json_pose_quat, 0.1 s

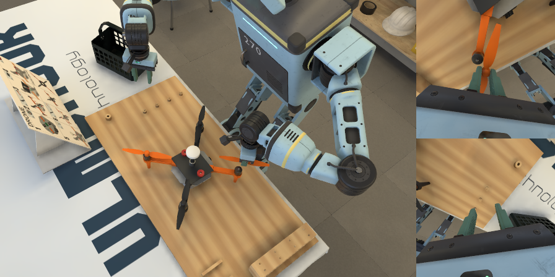R 468 -229 962, 0 1 -100, 70 -71 0, 42. L 337 231 890, -2 0 -100, -71 -70 1, 18. Base. Camera 858 602 1946, -37 -41 -83, -80 59 7
{"right": {"position": [0.468, -0.229, 0.962], "rotation": [0.003, -0.926, -0.378, -0.002], "gripper": 0.042}, "left": {"position": [0.337, 0.231, 0.890], "rotation": [0.001, 0.923, -0.386, -0.008], "gripper": 0.018}, "base": [0.000, 0.000, 0.000]}

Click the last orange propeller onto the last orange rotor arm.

{"left": {"position": [0.339, 0.231, 0.890], "gripper": 0.000}}
